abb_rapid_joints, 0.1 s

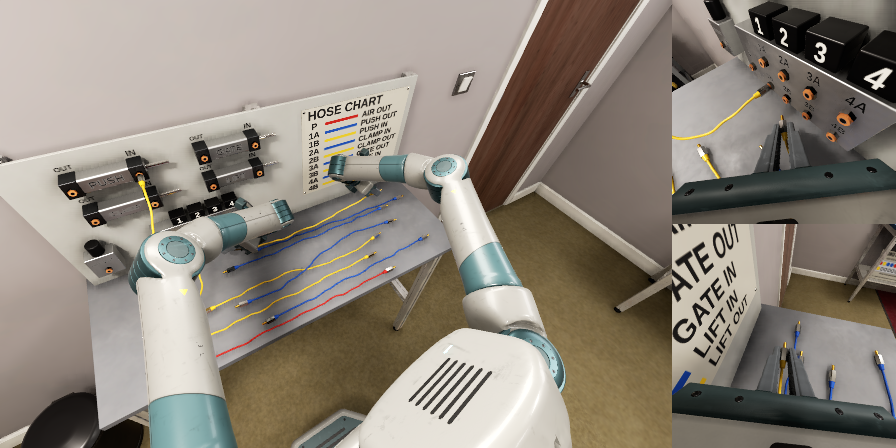R joints 98 32 -123 67 -111 90 -55, 752 -499 67, 4 -70 -71, -100 -6 0, 14. L joints 99 -2 -123 72 -107 88 -51, 762 79 64, 42 57 -71, 80 -60 0, 13. Torso joints 681. Base. Camera 111 124 868, 54 -38 -75, -52 -85 6
T_ROB_R: MoveAbsJ [97.9,31.7,-123.4,66.9,-110.6,89.6,-55.1], vmax, fine, tool0;
T_ROB_R: g_MoveTo 14.4;
T_ROB_L: MoveAbsJ [99.0,-1.8,-122.9,71.8,-107.5,88.5,-50.7], vmax, fine, tool0;
T_ROB_L: g_MoveTo 12.7;
Set_torso [681.5];
Set_base [0.0,0.0,0.0];

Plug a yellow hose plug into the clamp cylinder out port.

T_ROB_R: MoveAbsJ [100.3,32.5,-123.3,70.7,-111.3,89.9,-56.3], vmax, fine, tool0;
T_ROB_R: g_MoveTo 0.3;
T_ROB_L: MoveAbsJ [101.5,-0.4,-122.1,74.5,-107.0,88.8,-51.8], vmax, fine, tool0;
T_ROB_L: g_MoveTo 0.3;
Set_base [0.1,-0.1,0.0];
